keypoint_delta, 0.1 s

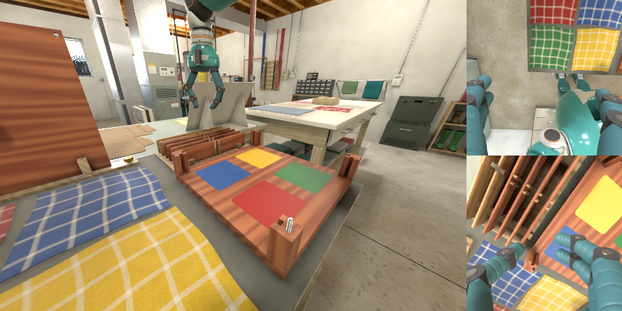R -83 56 502, 0 100 0, 98 0 -19, 38, tips 0 -34 146, 12 21 147, -12 21 147. L -363 -266 -115, 0 100 0, 75 0 67, 126, tips 0 75 145, 12 -74 147, -12 -74 147. Base. Head -42 25. Camera 259, 0 42 91, 100 0 0

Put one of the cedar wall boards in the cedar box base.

R497510503516500506484500499t500512500i500495500m500495500 L500500500 B500500500
